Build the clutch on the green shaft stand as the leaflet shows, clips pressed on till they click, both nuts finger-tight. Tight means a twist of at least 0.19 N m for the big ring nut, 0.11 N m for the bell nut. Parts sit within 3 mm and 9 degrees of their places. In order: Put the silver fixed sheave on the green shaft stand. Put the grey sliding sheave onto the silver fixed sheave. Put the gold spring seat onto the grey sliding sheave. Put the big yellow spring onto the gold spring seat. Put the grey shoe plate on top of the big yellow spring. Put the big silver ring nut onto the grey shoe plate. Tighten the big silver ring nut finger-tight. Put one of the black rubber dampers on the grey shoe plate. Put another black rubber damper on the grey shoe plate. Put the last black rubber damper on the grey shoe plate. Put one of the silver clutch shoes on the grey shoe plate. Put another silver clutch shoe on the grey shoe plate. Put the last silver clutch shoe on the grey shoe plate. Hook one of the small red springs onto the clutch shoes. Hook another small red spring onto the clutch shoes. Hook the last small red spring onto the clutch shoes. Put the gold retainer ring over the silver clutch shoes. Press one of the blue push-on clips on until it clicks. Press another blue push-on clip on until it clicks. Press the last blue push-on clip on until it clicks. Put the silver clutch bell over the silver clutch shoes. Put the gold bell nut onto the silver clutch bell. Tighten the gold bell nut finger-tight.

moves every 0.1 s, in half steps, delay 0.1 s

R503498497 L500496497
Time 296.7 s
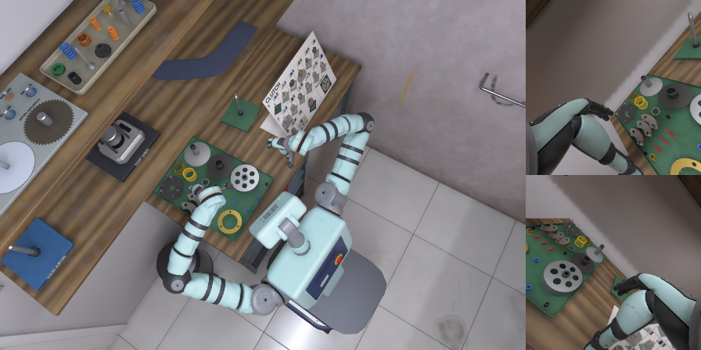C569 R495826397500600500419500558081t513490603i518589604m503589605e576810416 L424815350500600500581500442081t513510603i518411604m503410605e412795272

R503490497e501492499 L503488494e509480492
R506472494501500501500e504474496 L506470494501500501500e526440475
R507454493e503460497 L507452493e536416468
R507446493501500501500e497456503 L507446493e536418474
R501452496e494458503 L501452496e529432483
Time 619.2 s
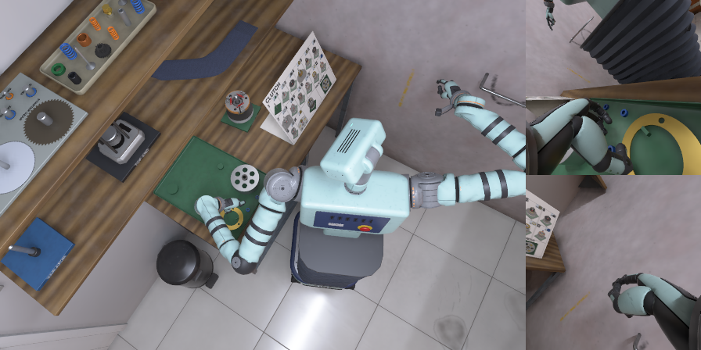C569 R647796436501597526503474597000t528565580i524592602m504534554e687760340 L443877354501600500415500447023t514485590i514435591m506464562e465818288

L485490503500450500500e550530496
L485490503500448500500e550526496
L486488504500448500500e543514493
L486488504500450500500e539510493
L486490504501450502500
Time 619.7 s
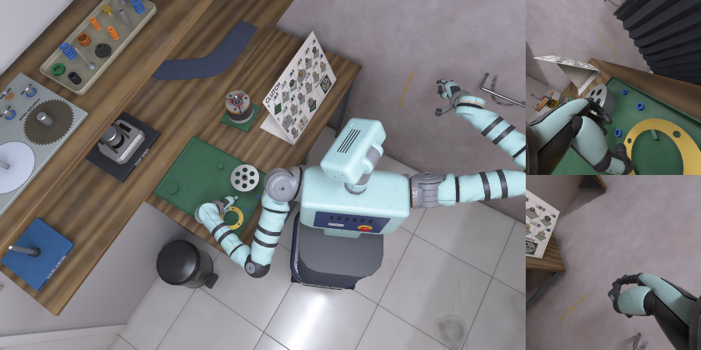C569 R647796436501597526503474597000t528565580i524592602m504534554e687760340 L440875355501600500446500416023t514486590i514435591m506464562e475822287

L486490504501450502500
L486490504500450500500
L486488504500450500500
L486488504500450500500e538516503
L486490504501450502500
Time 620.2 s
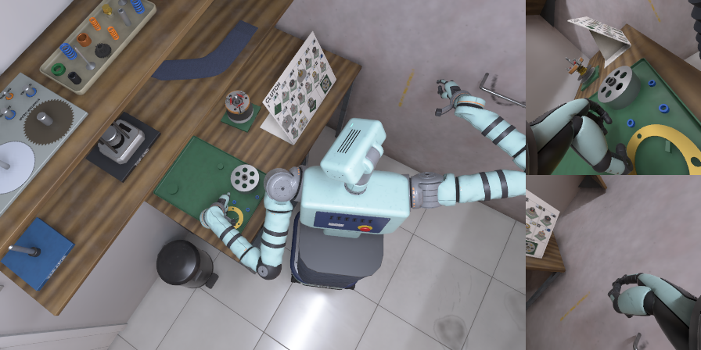C569 R647796436501597526503474597000t528565580i524592602m504534554e687760340 L436872356501600500496500400023t514486590i514435591m506464562e487826286

L486490504501450502500
L486490504500448500500
L483490504500448500500e520504501
L483488504500450500500e509494496
L486490504498450501500e503490493
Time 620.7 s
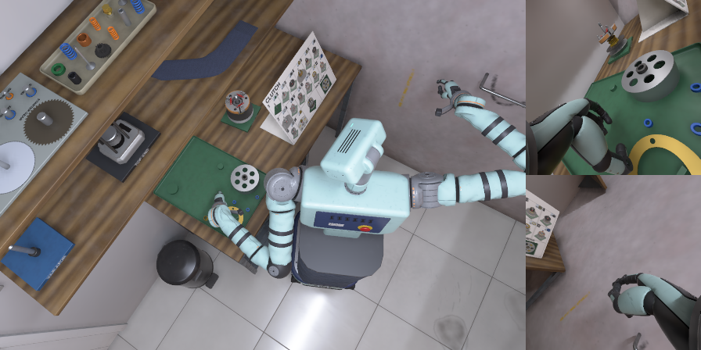C569 R647796436501597526503474597000t528565580i524592602m504534554e687760340 L432870357500600500539500408023t514486590i514435591m506464562e493828287

L486490504498450501500e499494496
L486488504500450500500e501508504
L486488504500448500500e498514508
L484490506501448502500e498524518
L484490506501450502500e493528522
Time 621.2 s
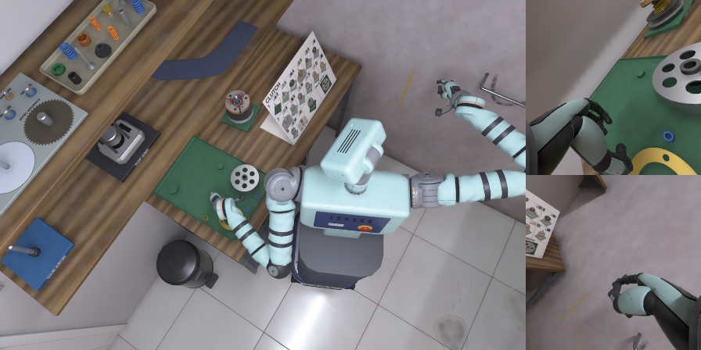C569 R647796436501597526503474597000t528565580i524592602m504534554e687760340 L428867358500600500577500437023t514486590i514435591m506464562e493828287

L486490504500450500500e483524521
L486490504500450500500e481532532
L483488504500448500500e481542539
L487492502499448498500e472532533
L491496497497450499500e466516521
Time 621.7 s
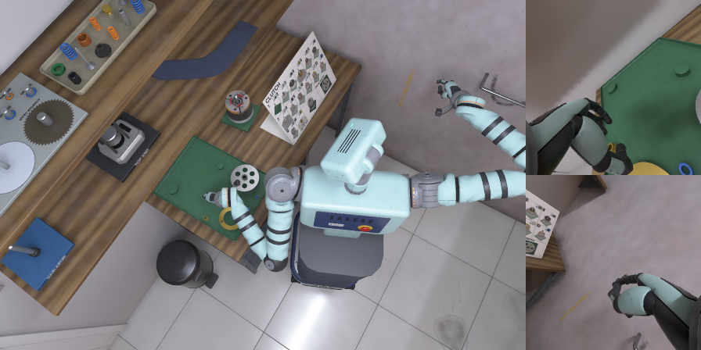C569 R647796436501597526503474597000t528565580i524592602m504534554e687760340 L424865359500600501599500485023t514486590i514435591m506464562e487838296

L497508478498460501500e480488492
L512528453500474500500e516464463
L522542435500486500500e551456454
L526546430e556442451
L526542435e537426447
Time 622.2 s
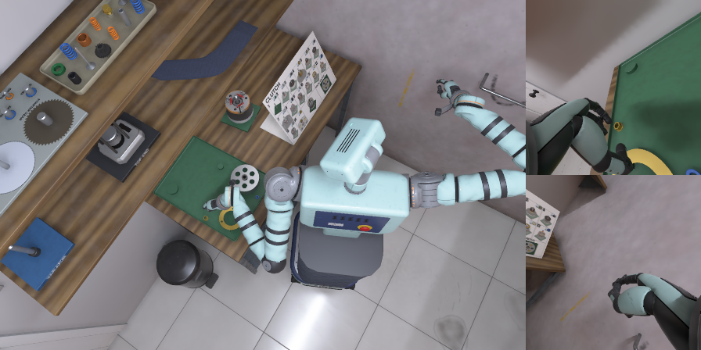C569 R647796436501597526503474597000t528565580i524592602m504534554e687760340 L425870350499600500599500512023t514486590i514435591m506464562e490832291

L524538443e521426452
L517528457e516452473
hold
L501500497
hold
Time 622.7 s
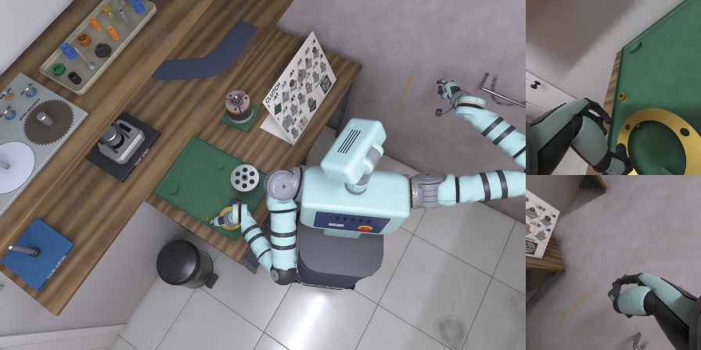C569 R647796436501597526503474596000t528565580i524592602m504534554e687760340 L431879337499600500599501512023t514486590i514435591m506464562e497818281

hold
L498512501499500498500
L497524502
L498524501
L498520501
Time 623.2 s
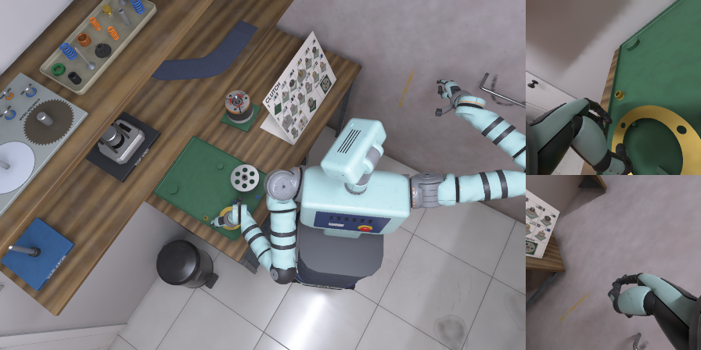C569 R647796436501597526503474596000t528565580i524592602m504534554e687760340 L431883337500600500599500512023t514486590i514435591m506464562e497820282

L498518501
L500516500
L500510500
hold
hold
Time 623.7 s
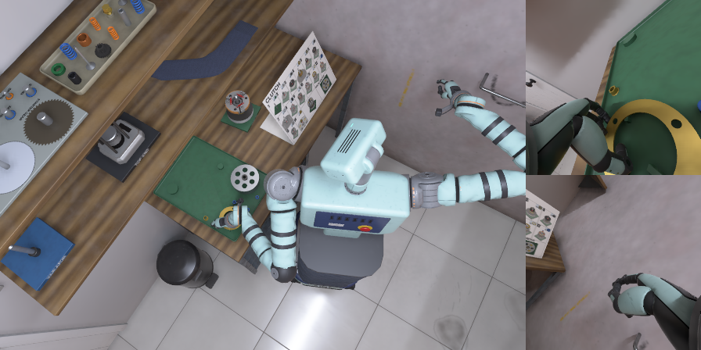C569 R647796436501597526503474597000t528565580i524592602m504534554e687760340 L431887338500600500599500512023t514486590i514435591m506464562e497822283

Lt500498500i500503500
Lt500495500i500505500
hold
Lt500497500i500505500
Li500505500
Lt500498500
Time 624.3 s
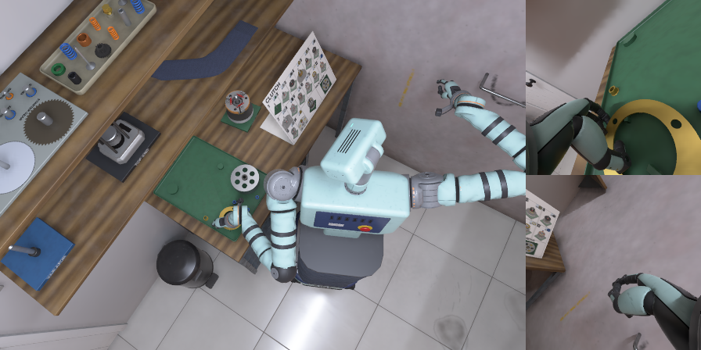C569 R647796436501597526503474596000t528565580i524592602m504534554e687760340 L431887338500600500599500512015t514481590i514442591m506464562e497822283

Lt500498500i500505500
Lt501497500i501505500
Lt501497500
Lt501496500i501505500
Lt500496500i500504500
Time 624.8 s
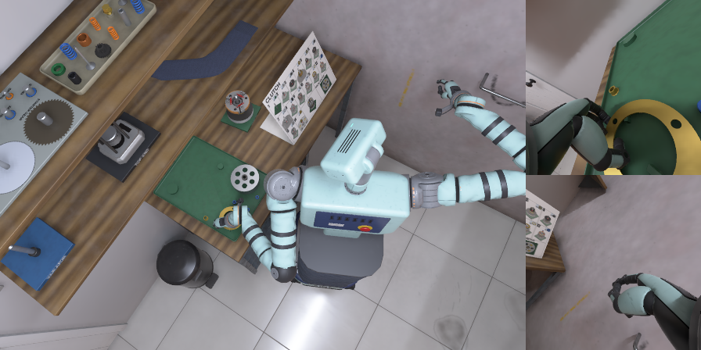C569 R647796436501597526503474597000t528565580i524592602m504534554e687760340 L431887338500600500599500512008t515477591i515449591m506464562e497822283

Lt500496500i500504501
Lt499502500i500505500
Li501505500
Li501505500
Lt500498499i500501499
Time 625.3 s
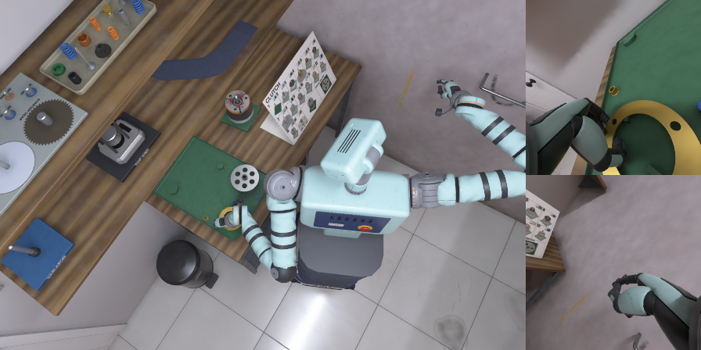C569 R647796436501597526503474597000t528565580i524592602m504534554e687760340 L431887338500600500599500512005t514477591i516455592m506464562e497822283

Lt501494498i501503497m500500499
Lt501491497i501504496m500500497
Lt501494498i501503498
Lt500495498i500503499m500500497
Lt500496499i500503500m500500497
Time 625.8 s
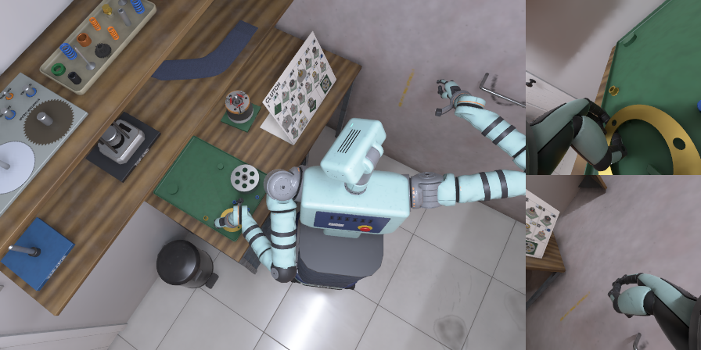C569 R647796436501597526503474597000t528565580i524592602m504534554e687760340 L431887338500600500599500512000t515471589i517458589m506464559e497822283

Lt500496499
Lt500495499i500504499m500500497
Lt500494498i501504498
Lt500494498i501504498m500500498
Li501505497m500499498
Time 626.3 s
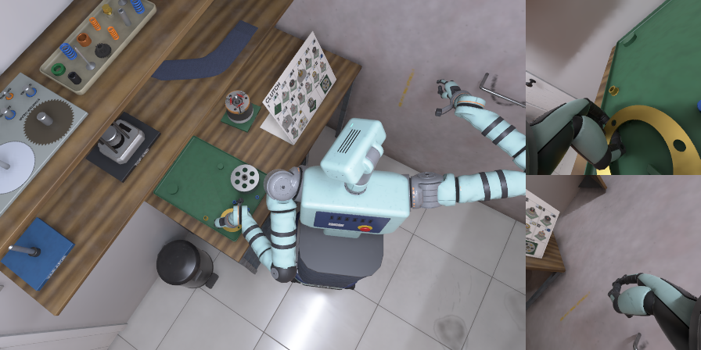C569 R647796436501597526503474597000t528565580i524592602m504534554e687760340 L431887338500600500599500512000t515469590i517460590m506463555e497822283

Lt500496499i501503498
Li501504498
L498492501501500497500
L498486501
L500482500504500492500i499501499
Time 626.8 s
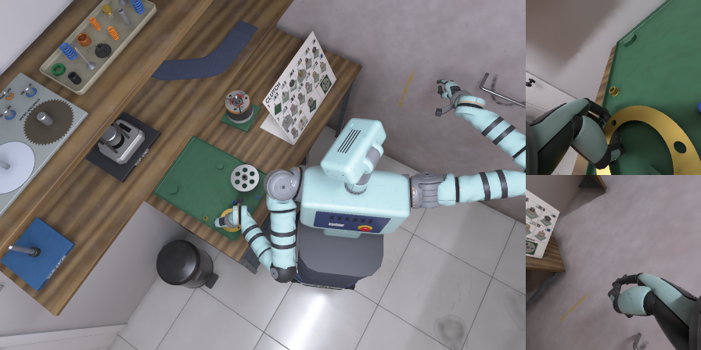C569 R647796436501597526503474597000t528565580i524592602m504534554e687760340 L431885338501600500599499512000t515469590i517460591m506462553e497821283

L500480500507500486500i499500499m500500501
L498478501507500481500m500500502
L498478501507500481500i500502499
L498478501507500481500t501496498e476476489
L498478501508500483500i501503498e487486494
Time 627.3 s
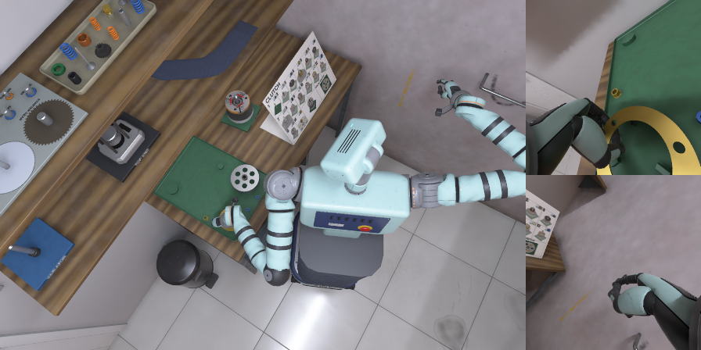C569 R647796436501597526503474596000t528565580i524592602m504534554e687760340 L431880338517598506598483511000t515468590i516459591m506462554e490815280

L500486500505500489500t501495498i501504498m500500499e494494499
L500494500i501504497
Lt500494497i500505497
Lm500500499
L498498501
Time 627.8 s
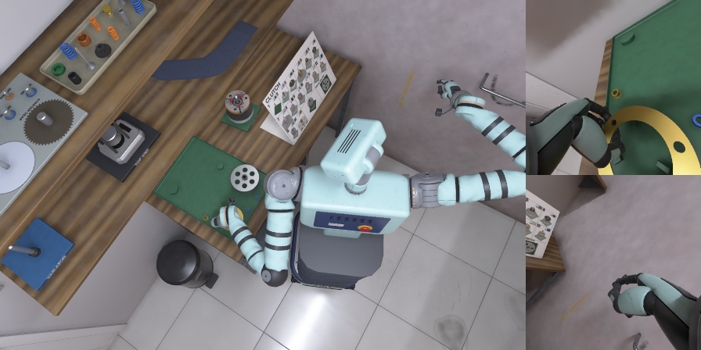C569 R647796436501597526503474597000t528565580i524592602m504534554e687760340 L431879338521597508597478511000t515468590i519460590m506462553e490814279

L498498504500510500500i498503498
L496500508497522499500t501494497e492496498
L492500510497532499500e493500500
L493500512497538499500i500504497e491500501
L493500512497540499500e488498501
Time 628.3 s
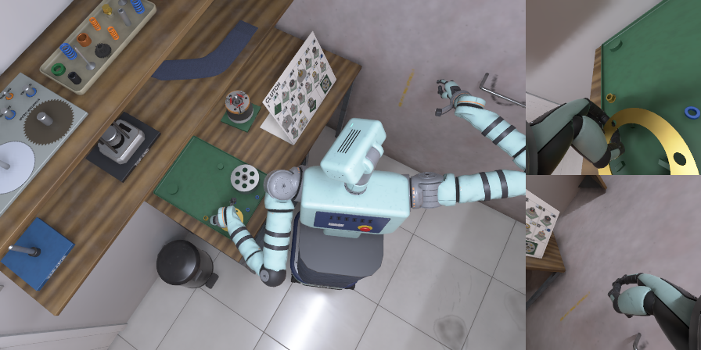C569 R647796436501597526503474597000t528565580i524592602m504534554e687760340 L430879340523597501597478489000t514468590i516459591m506462553e488814279

L493500512497540499500e486496500
L494500513498540501500e487494499
L497500514500540500500e490496499
L499498513500540500500e490496499
L499498513500540500500e487494499
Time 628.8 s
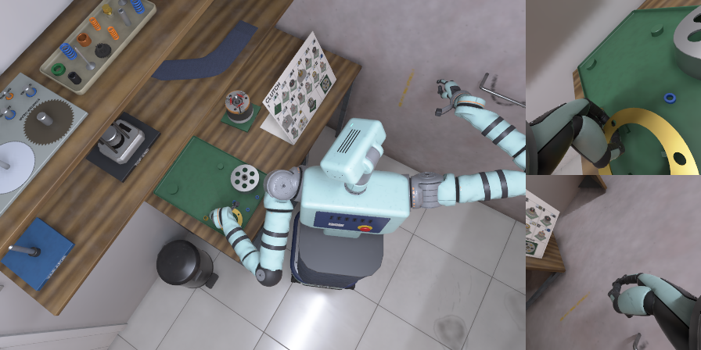C569 R647796436501597526503474596000t528565580i524592602m504534554e687760340 L429880343521597492588478457000t514468590i516459591m506462553e485813280

L499500513500540500500e484492498
L501500512502540499500e484494501
L502500511502540499500e484494501
L503498512500542500500e485498503
L505498511500542500500e486502504
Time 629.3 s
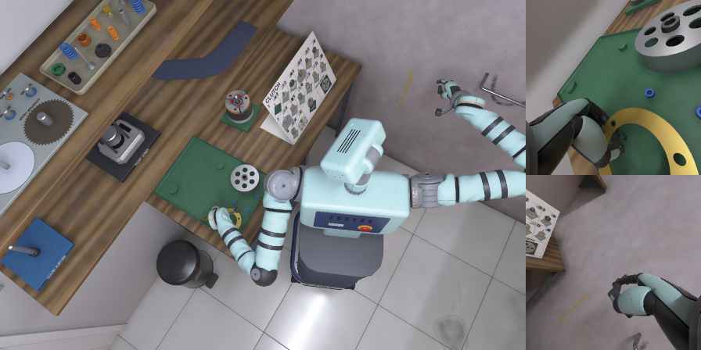C569 R647796436501597526503474596000t528565580i524592602m504534554e687760340 L430880346516598485562478424000t514468590i516459591m506462553e480812280

L505500511500540500500e493512507
L507500510500540500500e493512507
L507498510500540500500e495518511
L507500507499540498500e490510507
L509500506499540498500e491512508
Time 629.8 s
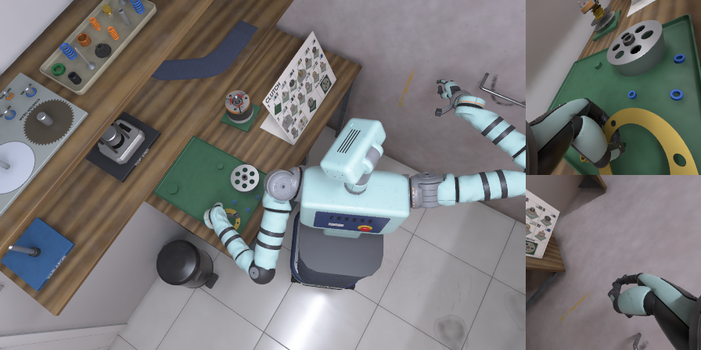C569 R647796436501597526503474596000t528565580i524592602m504534554e687760340 L431881348509598480529478407000t514468590i516459591m506462553e478815282

L509500506500540500500e494514509
L509500506500538500500e498520511
L509500506500534500500e494514509
L508504504502528499500
L504514502502516499500
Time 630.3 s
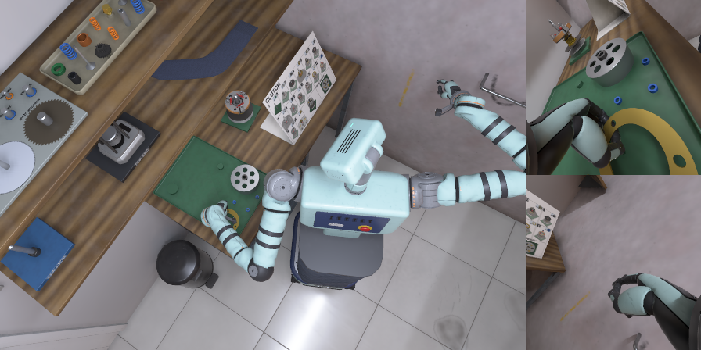C569 R647796436501597526503474597000t528565580i524592602m504534554e687760340 L434882349501598479496479402000t514468590i516459591m506462553e477818284

L501522502
L500516500501500502500
hold
L500498500500500500500
hold
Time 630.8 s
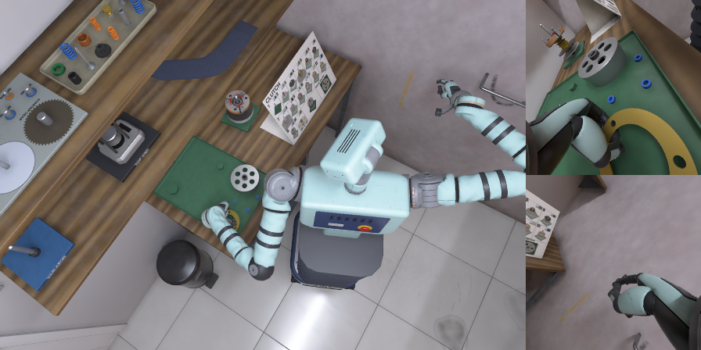C569 R647796436501597526503474596000t528565580i524592602m504534554e687760340 L434885349501598480494480402000t514468590i516459591m506462553e478820285

hold
L503496501
L507496500
L508496502503500501500
L506498501507500500500
L503500501512500499500
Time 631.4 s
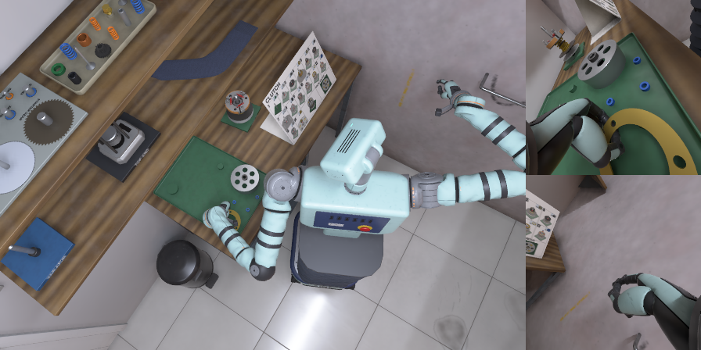C569 R647796436501597526503474597000t528565580i524592602m504534554e687760340 L435885350501598481494481402000t514468590i516459591m506462553e479820285

L498502501514500500500
L498502501516500502500
L501502502516498502500
L501502502514500500500t501495497
L498500501513500501500t501497498i501502498
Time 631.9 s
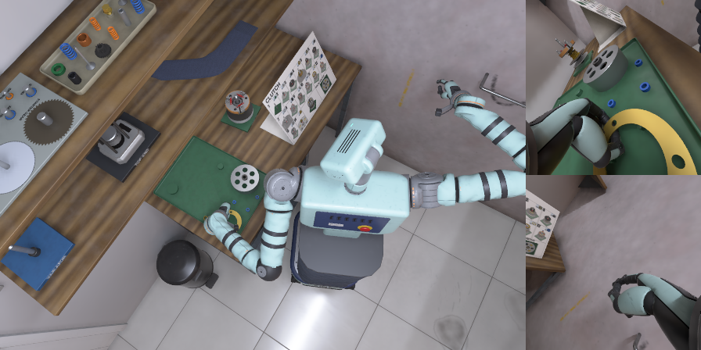C569 R647796436501597526503474596000t528565580i524592602m504534554e687760340 L435886350500600496494496400000t514467590i516459591m506462553e485823285

L498500501508500502500t500498499i500501499m500500501
Lm500501502
Li500502499
Lt501498499m500500502
L500498500
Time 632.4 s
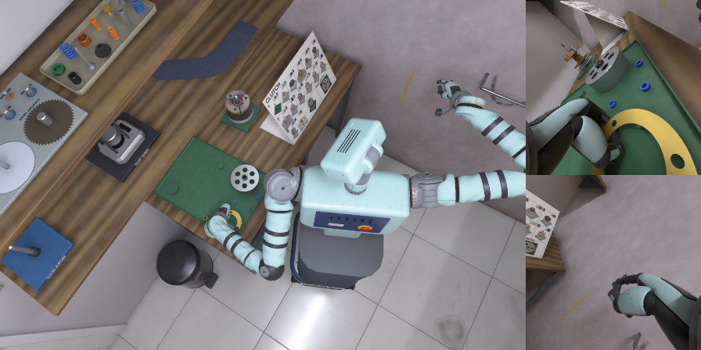C569 R647796436501597526503474597000t528565580i524592602m504534554e687760340 L435886350500600500494500400000t514467590i516458591m506463555e487824285

L501498497t501500500i500499500m500500502
L499498496t500504500i499492500m499499503
L498498494t500507501i498488501m499501505
L500498493t500507500m500501506
Li499493500m500501504
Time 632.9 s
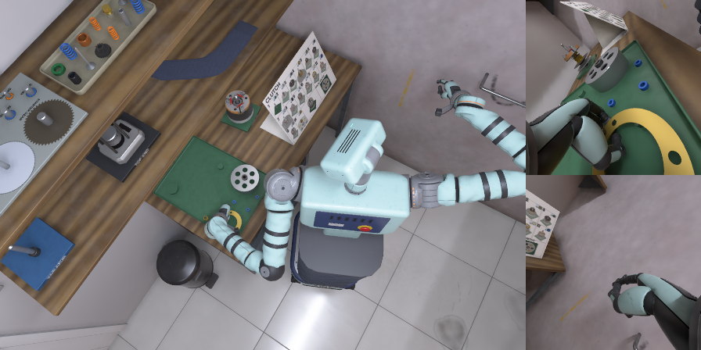C569 R647796436501597526503474596000t528565580i524592602m504534554e687760340 L435886349500600500494500400005t515473591i515448592m505464560e487823285

Lt500502500
Li500499500
Li500501500
Li500501500
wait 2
L500498500502510499500t500503500i500497500
L502498499502520499500
